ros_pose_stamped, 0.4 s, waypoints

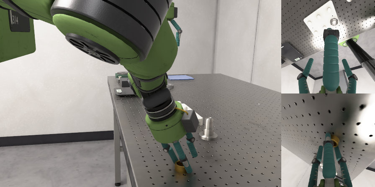R 488 -100 23, 44 17 -88, -82 -32 -47, 41. L 514 264 269, 0 0 -100, 0 -100 0, 102. Camera 291 -625 310, 16 96 -23, 99 -17 0
right_pose: {position: {x: 0.4875, y: -0.0996, z: 0.0227}, orientation: {x: -0.800, y: 0.548, z: -0.137, w: 0.201}}
right_gripper: {position: 0.0411}
left_pose: {position: {x: 0.5145, y: 0.2643, z: 0.2691}, orientation: {x: 1.000, y: 0.001, z: 0.000, w: 0.000}}
left_gripper: {position: 0.1020}

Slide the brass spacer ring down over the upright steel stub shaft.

right_pose: {position: {x: 0.5044, y: -0.0798, z: 0.0905}, orientation: {x: -0.802, y: 0.546, z: -0.137, w: 0.201}}
right_gripper: {position: 0.0292}
left_pose: {position: {x: 0.5145, y: 0.2642, z: 0.2691}, orientation: {x: 1.000, y: 0.001, z: 0.000, w: 0.000}}
